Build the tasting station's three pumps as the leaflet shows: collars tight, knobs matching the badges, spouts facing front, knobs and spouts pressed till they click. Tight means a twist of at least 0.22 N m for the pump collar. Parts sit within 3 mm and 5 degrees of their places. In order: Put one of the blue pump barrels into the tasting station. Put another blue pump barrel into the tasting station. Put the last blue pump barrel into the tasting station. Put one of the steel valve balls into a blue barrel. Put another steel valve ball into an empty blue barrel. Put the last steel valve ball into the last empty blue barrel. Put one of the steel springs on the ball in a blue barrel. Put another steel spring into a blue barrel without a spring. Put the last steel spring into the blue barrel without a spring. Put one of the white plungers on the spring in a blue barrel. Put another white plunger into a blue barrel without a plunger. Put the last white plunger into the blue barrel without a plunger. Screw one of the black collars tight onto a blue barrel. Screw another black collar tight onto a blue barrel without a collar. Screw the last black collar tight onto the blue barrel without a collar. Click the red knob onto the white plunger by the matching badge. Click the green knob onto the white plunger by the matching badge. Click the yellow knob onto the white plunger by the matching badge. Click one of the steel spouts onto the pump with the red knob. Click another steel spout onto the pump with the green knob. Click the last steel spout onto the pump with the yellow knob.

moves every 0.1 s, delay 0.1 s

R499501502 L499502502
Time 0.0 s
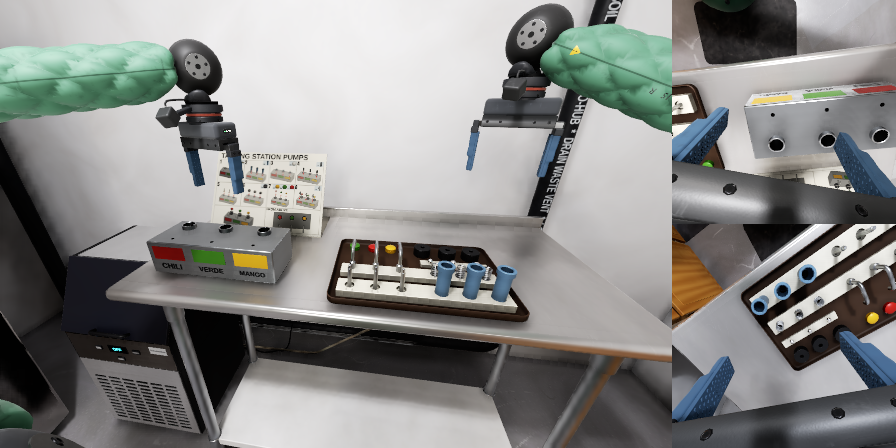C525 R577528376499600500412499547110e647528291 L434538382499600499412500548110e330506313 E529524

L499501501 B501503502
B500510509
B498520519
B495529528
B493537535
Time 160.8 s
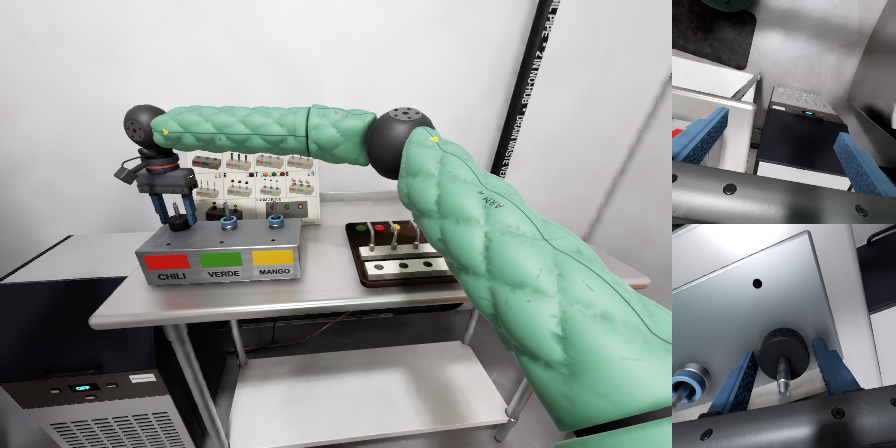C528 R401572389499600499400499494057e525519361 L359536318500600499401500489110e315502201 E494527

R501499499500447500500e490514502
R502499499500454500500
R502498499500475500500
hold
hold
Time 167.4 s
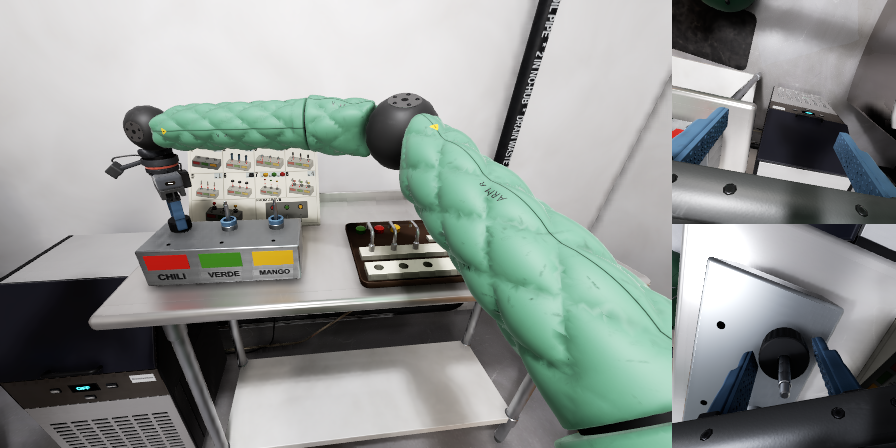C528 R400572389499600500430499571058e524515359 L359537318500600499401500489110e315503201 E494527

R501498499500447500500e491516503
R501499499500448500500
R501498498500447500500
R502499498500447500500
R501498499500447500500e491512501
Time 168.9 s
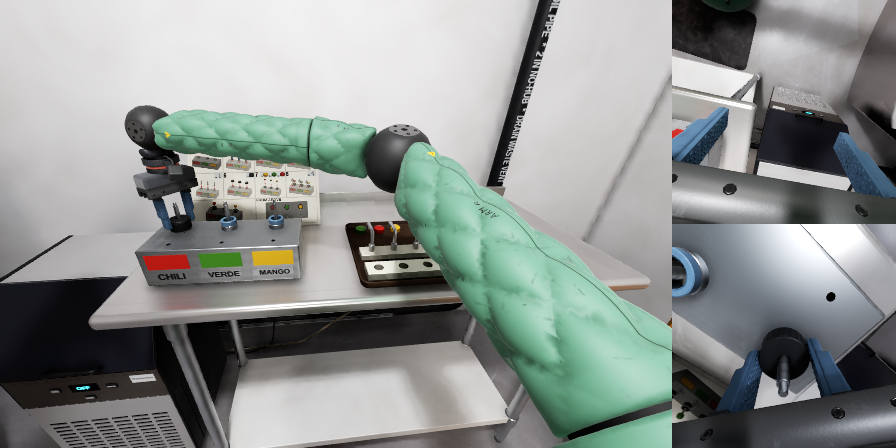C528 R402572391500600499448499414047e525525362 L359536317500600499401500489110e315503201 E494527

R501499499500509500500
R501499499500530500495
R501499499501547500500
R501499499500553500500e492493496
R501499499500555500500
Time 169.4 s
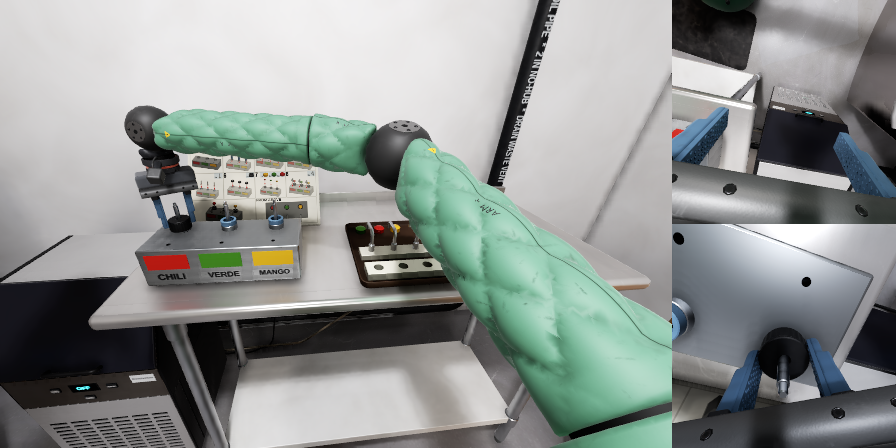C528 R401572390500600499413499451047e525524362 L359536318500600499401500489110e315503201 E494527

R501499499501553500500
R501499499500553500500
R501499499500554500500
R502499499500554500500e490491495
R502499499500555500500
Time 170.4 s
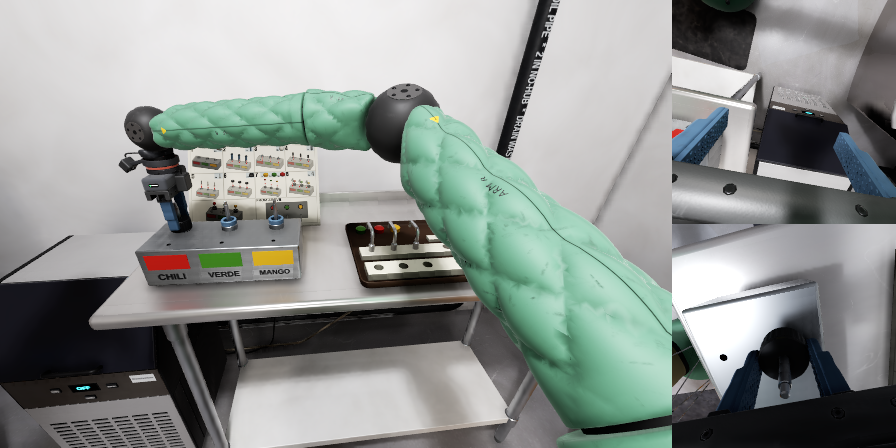C528 R400573390499600501499499600047e524510358 L359537318500600499401500489110e315503201 E494527

R502499499500555500500
R502499498500554500500
R501499498500554500500e486488490
R501499498500554499500
R501499498500554499500
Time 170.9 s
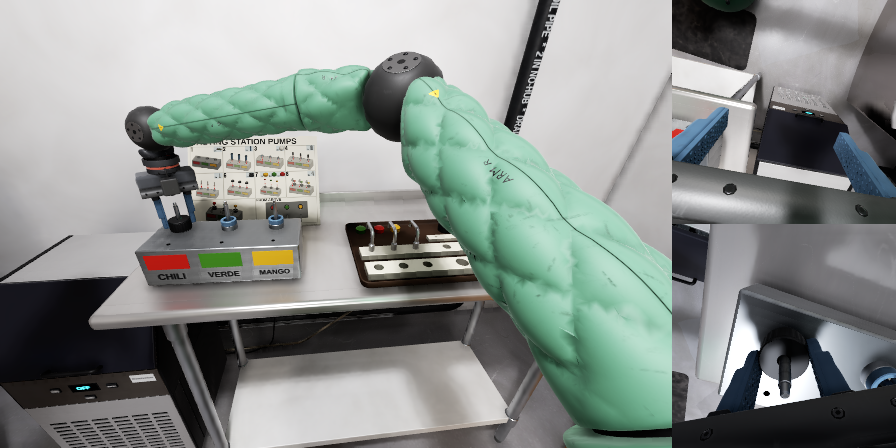C528 R399573391500600501586500551047e522501353 L359536318500600499401500489110e315502201 E494527

R501499498500554499500
R502499499500554499500
R502499499500555499500e482487487
R502499498500555499500
R501499498500554499500
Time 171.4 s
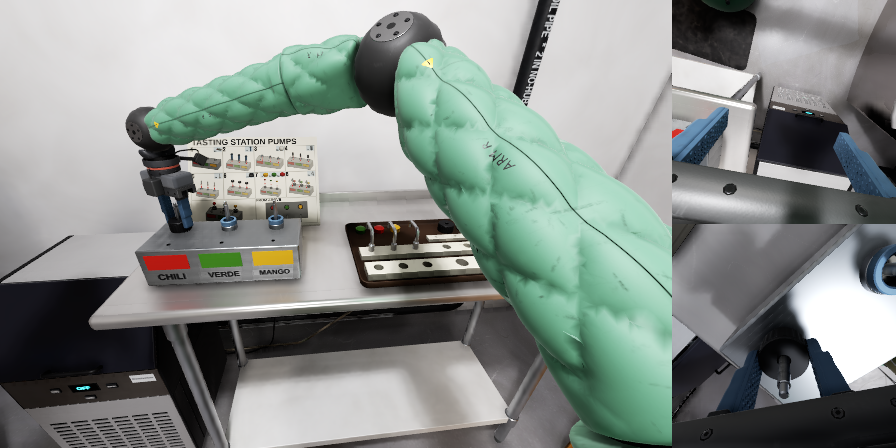C528 R400573392500600500588500452047e518492347 L359537318500600499401500489110e315503201 E494527

R501499499500554499500
R501499499500546499500
R501498499500524500500
hold
hold
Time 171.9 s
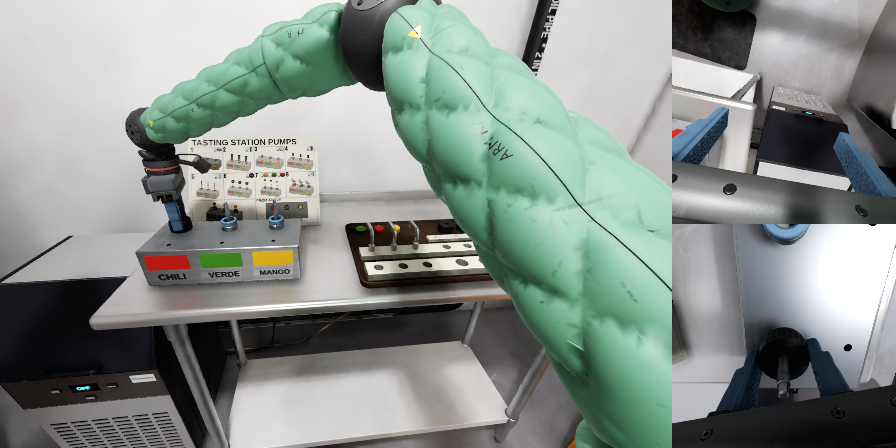C528 R401573392501600500532499405047e513484340 L359537318500600499401500489110e315503201 E494527

hold
R501498499500500500514
R501498499500500500511
hold
hold
R502499499500491500500
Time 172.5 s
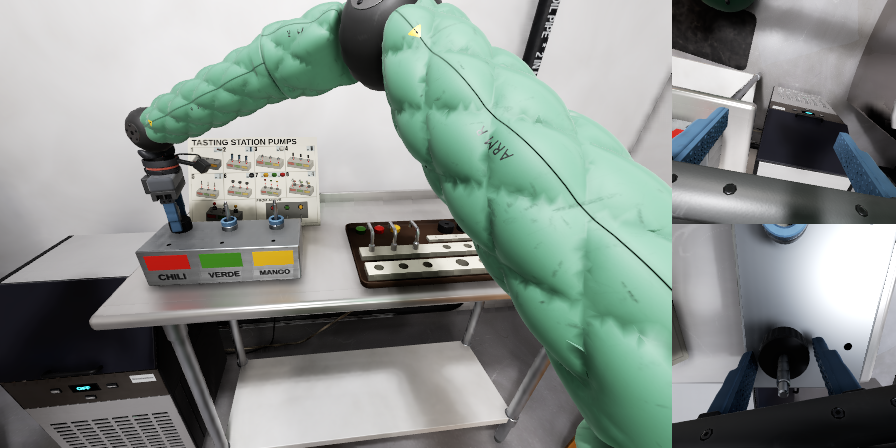C528 R401573392501600500532499405058e513484340 L359537318500600499401500489110e315503201 E494527

R502499499500470500500
R502499499500453500500
R502498499500448500500
R501498499500446500500e501525515
R501498499500447500500
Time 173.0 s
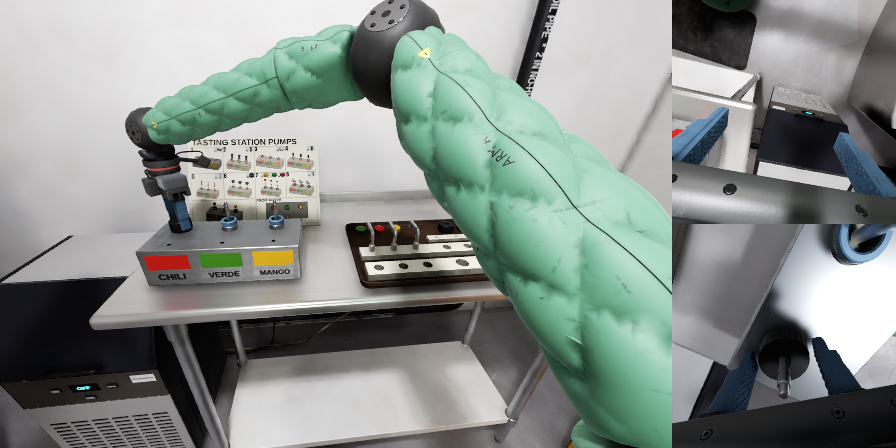C528 R401573392501600500581499442058e517490345 L359537318500600499401500489110e315502201 E494527

R501498498500448500500
R501499499500448500500
R501499499500447500500e497524511
R502499499500446500500
R502498499500448501500
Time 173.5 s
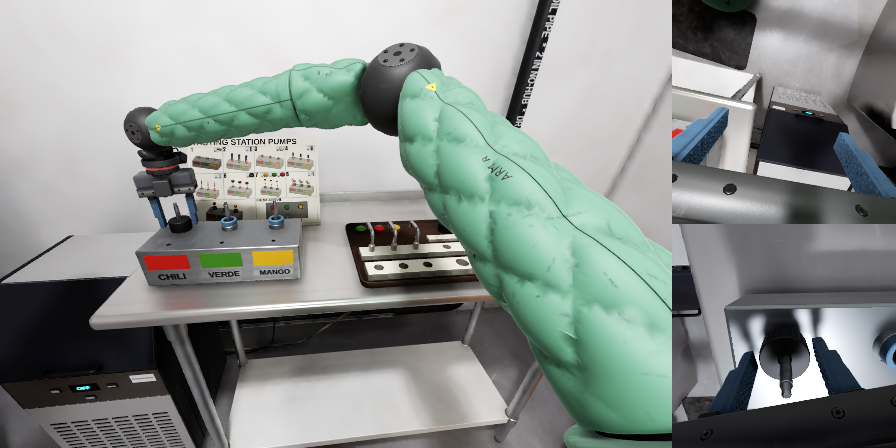C528 R399573391501600501592499540058e521499352 L359537318500600499401500489110e315503201 E494527

R501498499500448500500
R501499499500447500500e494520507
R501499498500446500500
R501498498500446500500
R502498499500446500500
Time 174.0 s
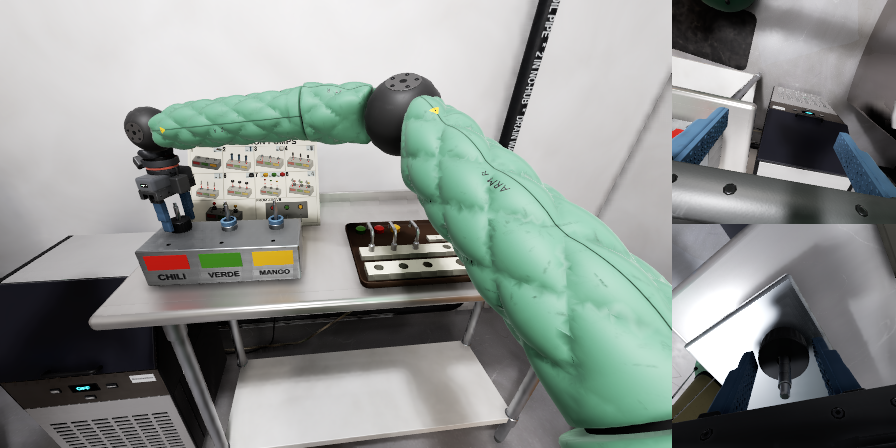C528 R399573390499600501515499599058e523508356 L359537318500600499401500489110e315503201 E494527

R502499500500456500500
R501499499500476500500
hold
hold
R502498499500500500500
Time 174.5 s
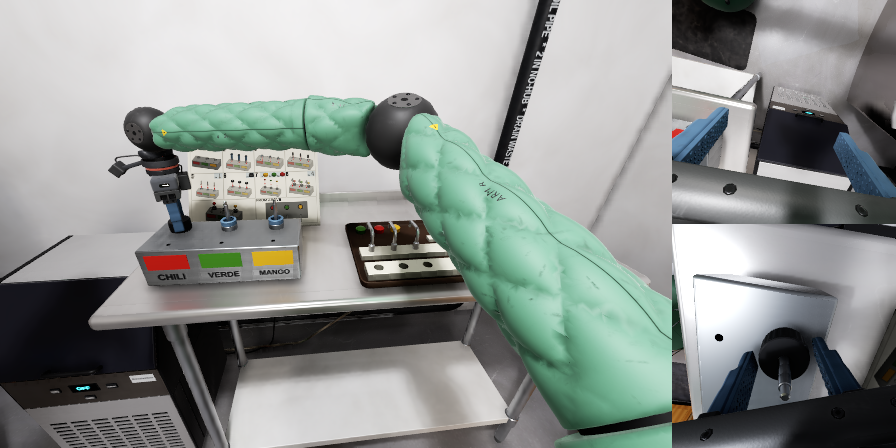C528 R400573389499600500454499589058e524513359 L359537317500600499401500489110e315503201 E494527

hold
hold
R501498499500500500486
hold
hold
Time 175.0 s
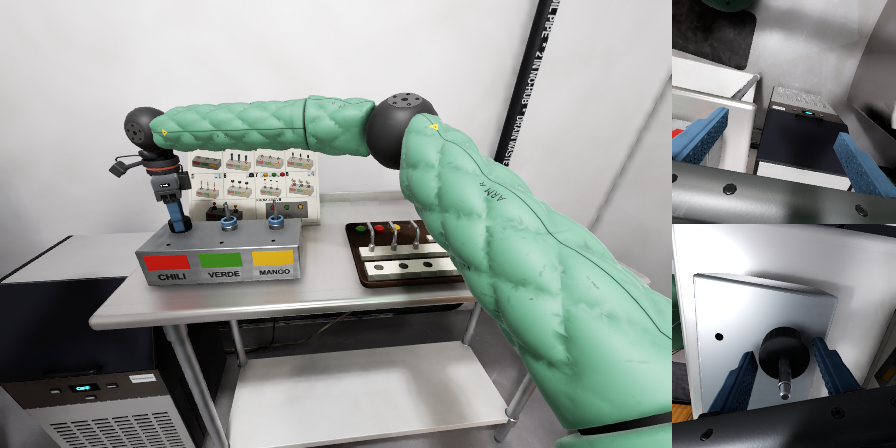C528 R400573389499600500454499589051e524513359 L359537318500600499401500489110e315503201 E494527

hold
R501498499500509501500
R501498499500530501495e490496496
R501498499500546500500
R501499499500553500500
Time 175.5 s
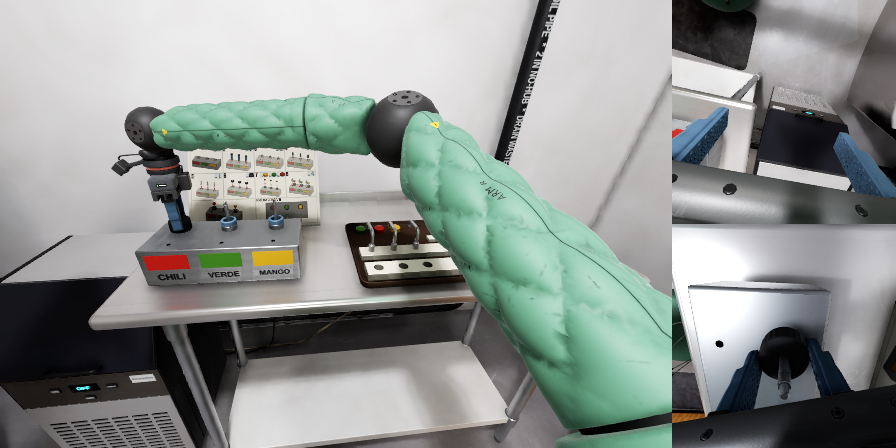C528 R400573389499600500473499596047e524512358 L359537317500600499401500489110e315503201 E494527

R501499499500554500500
R501499499500553500500e487490492
R501499499500553500500
R501499499500553500500
R501499499500554500500
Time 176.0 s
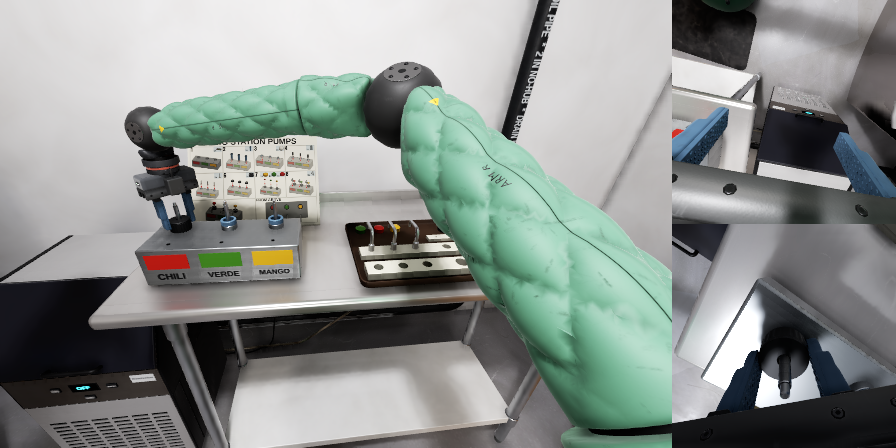C528 R399573391500600501576500565047e521501353 L359536318500600499401500489110e315502201 E494527

R501499499500554500500
R501499499500554500500e484488489
R501499499500553500500
R501499499500553500500
R501499499500553500500
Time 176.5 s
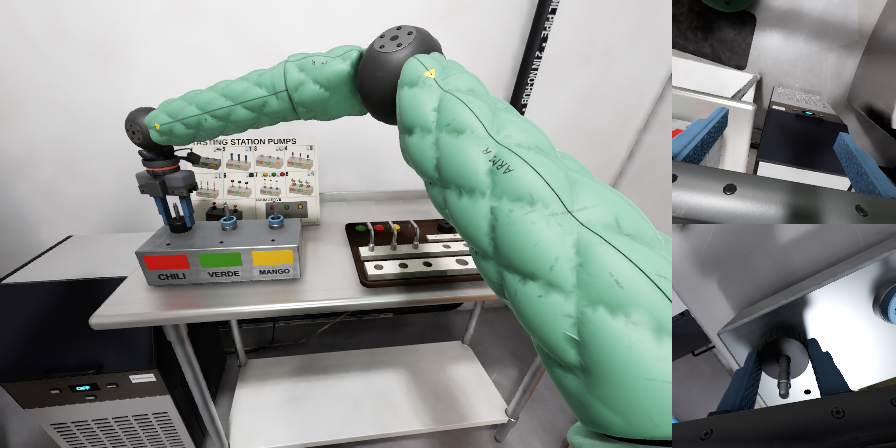C528 R400573392500600501598500478047e519494348 L359536318500600499401500489110e315503201 E494527

R502499499500549500500
R502499499500535500500
R502498499500522499500
R502498499500511500500
hold
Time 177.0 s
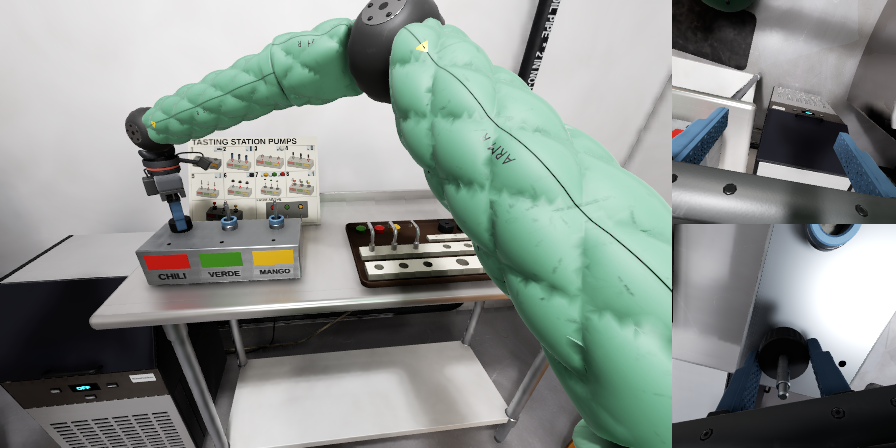C528 R401573392501600500557499418047e515487343 L359536318500600499401500489110e315502201 E494527

hold
R502498499500501500514
R502498499500501500511
hold
hold
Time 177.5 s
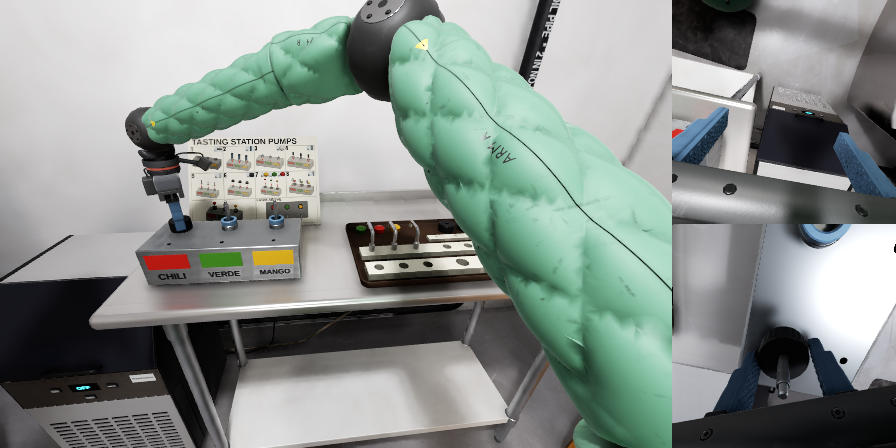C528 R401573392501600500555499416060e515487343 L359536318500600499401500489110e315502201 E494527

R501498499500499500500
R501498499500485500500e492511504
R501498499500469500500
R502488500500474500500
R502476500500489500500
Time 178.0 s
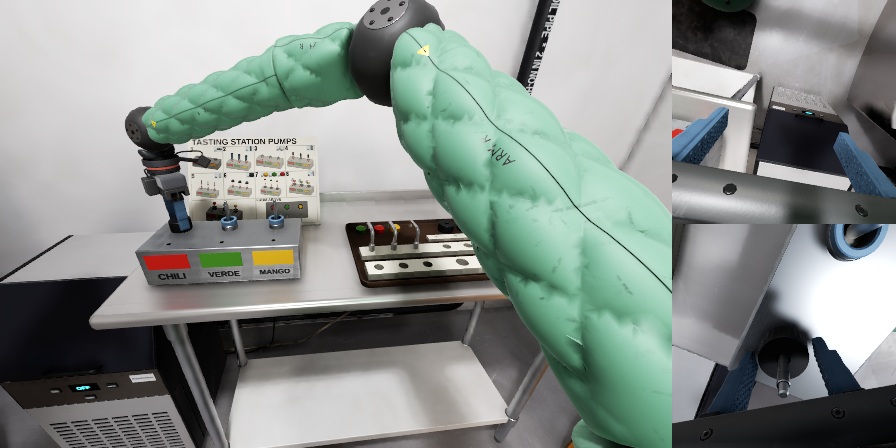C528 R401573392501600500576499435057e516488344 L359536318500600499401500489110e315502201 E494527

R501466499
R501464497
R505470499
R509480502500499500500
R516488504500497500500
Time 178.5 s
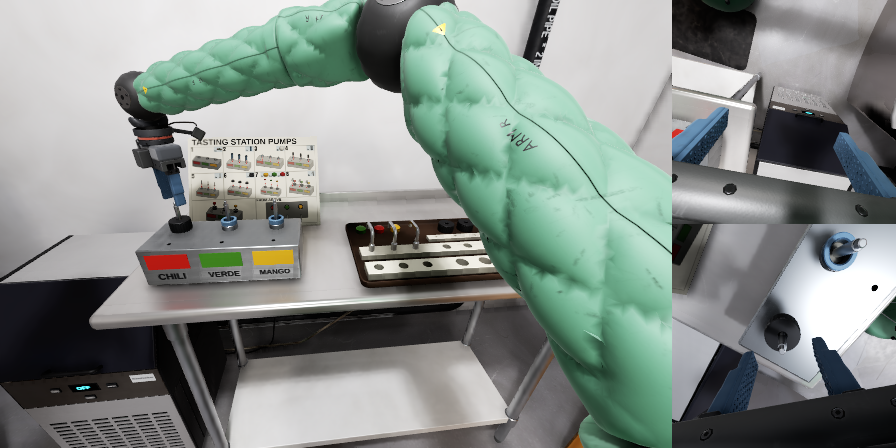C528 R402557392501600500579499438057e518484342 L359536318500600499401500489110e315502201 E494527

R522491505500496500500
R529493505500495500500
R535494506500493500500
R542496508500491500500
R547498510500490500500
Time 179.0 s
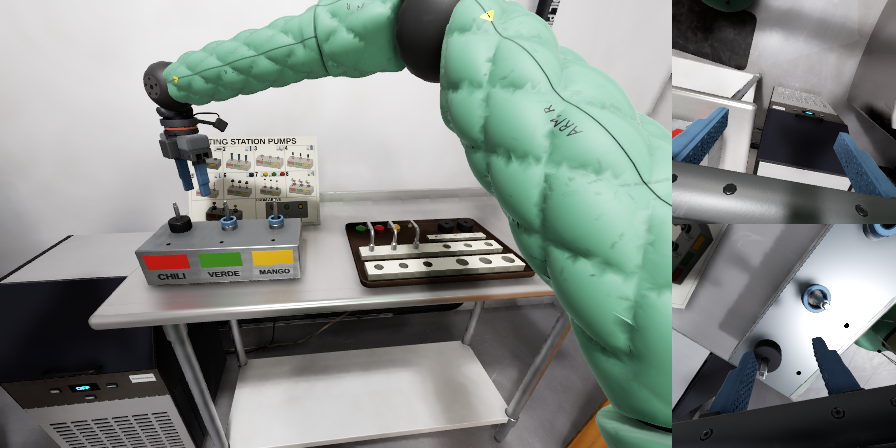C528 R416553396501600500585499447057e530481343 L359536318500600499401500489110e315502201 E494527

R550500512500489500500e536503508
R553500512500488500500
R553500511500487500500
R553501512500486500500
R553502512500485500500
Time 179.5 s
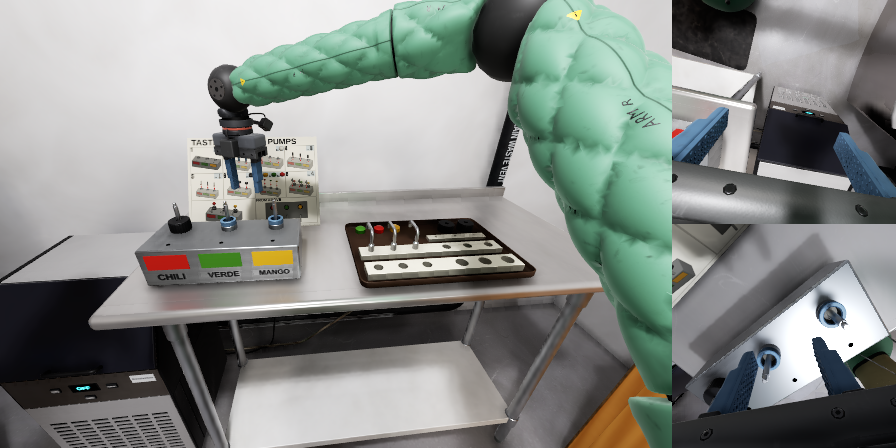C528 R443554402501600501595500468057e555481347 L359536318500600499401500489110e314503201 E494527

R554503511500484500500e539512505
R553503511500483499500e537512503
R554503511500483499500e538514503
R553504511500483500500e537516502
R554505512500482500500e537517501
